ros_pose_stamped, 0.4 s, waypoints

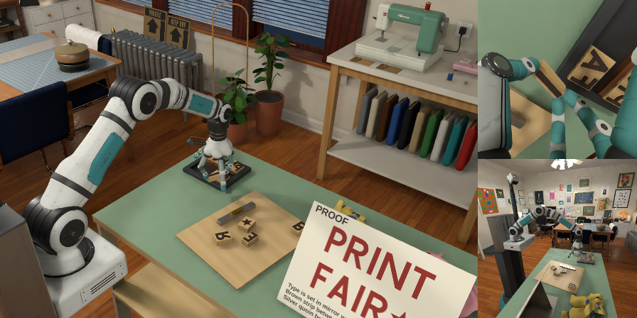R 707 63 84, 0 1 -100, 93 -38 -1, 36, tips 0 -47 147, 112 -36 129, 8 13 149, -8 13 148, -111 -36 130. Base. Camera -299 -827 1044, 65 52 -56, 63 -78 1
pose: {position: {x: 0.7075, y: 0.0628, z: 0.0838}, orientation: {x: -0.830, y: -0.558, z: -0.003, w: 0.005}}
gripper: {position: 0.0357}
thumb: {thumb_x: 0.0000, thumb_y: -0.0473, thumb_z: 0.1473}
index: {index_x: 0.1115, index_y: -0.0365, index_z: 0.1292}
middle: {middle_x: 0.0082, middle_y: 0.0129, middle_z: 0.1487}
ring: {ring_x: -0.0076, ring_y: 0.0128, ring_z: 0.1479}
little: {little_x: -0.1105, little_y: -0.0360, little_z: 0.1300}
base: {forward: 0.0000, left: 0.0000, turn_left: 0.000}

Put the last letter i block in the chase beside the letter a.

pose: {position: {x: 0.7684, y: 0.1379, z: 0.0630}, orientation: {x: -0.720, y: -0.694, z: -0.008, w: 0.004}}
gripper: {position: 0.0211}
thumb: {thumb_x: 0.0000, thumb_y: -0.0262, thumb_z: 0.1408}
index: {index_x: 0.1111, index_y: -0.0361, index_z: 0.1296}
middle: {middle_x: 0.0082, middle_y: -0.0007, middle_z: 0.1428}
ring: {ring_x: -0.0072, ring_y: -0.0027, ring_z: 0.1407}
little: {little_x: -0.1119, little_y: -0.0358, little_z: 0.1288}
base: {forward: -0.0001, left: -0.0001, turn_left: 0.000}
